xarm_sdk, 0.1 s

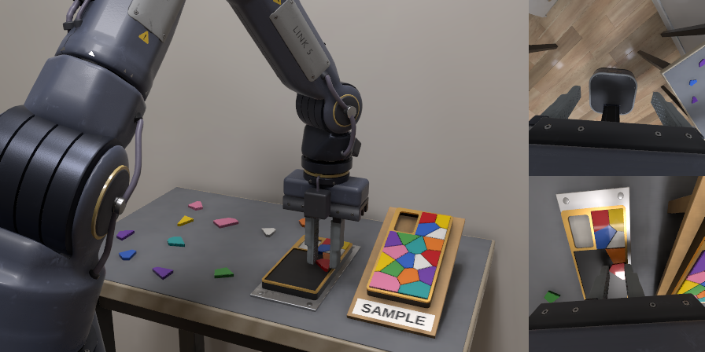R 229 -563 31, 0 0 -100, -72 -70 0, 23. L 446 -7 251, 0 0 -100, 0 -100 0, 110. Base. Camera -485 -191 437, 88 -35 -33, -37 -93 0
right.set_servo_cartesian([229.2, -563.4, 31.5, -180.0, -0.1, -45.9])
right.set_gripper_position(177)
left.set_servo_cartesian([445.8, -7.4, 250.7, -179.9, 0.1, 0.0])
left.set_gripper_position(850)
base.move(0.0, 0.0, 0.0)

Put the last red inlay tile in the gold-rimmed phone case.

right.set_servo_cartesian([228.9, -564.0, 29.6, -180.0, -0.1, -45.9])
right.set_gripper_position(131)
left.set_servo_cartesian([445.7, -7.3, 250.7, -179.9, 0.1, 0.0])
